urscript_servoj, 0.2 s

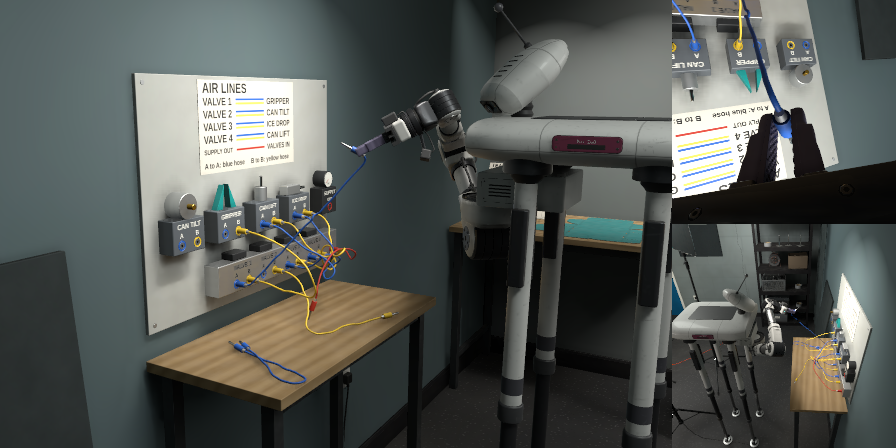R joints 55 118 -23 134 99 -89 70, 506 175 1361, 78 41 -47, -48 88 -2, 14. Torso joints 662. Base. Camera -270 1587 1491, 50 -84 -19, -86 -51 0
servoj([0.9680, 2.0510, -0.3947, 2.3378, 1.7275, -1.5470, 1.2286])
rq_move(224)
set_torso([0.662])
set_base([0.000, 0.000, 0.0000])

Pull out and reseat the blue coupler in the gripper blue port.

servoj([0.9567, 2.0595, -0.3984, 2.3317, 1.7252, -1.5384, 1.2321])
rq_move(255)
set_base([0.000, 0.000, 0.0001])
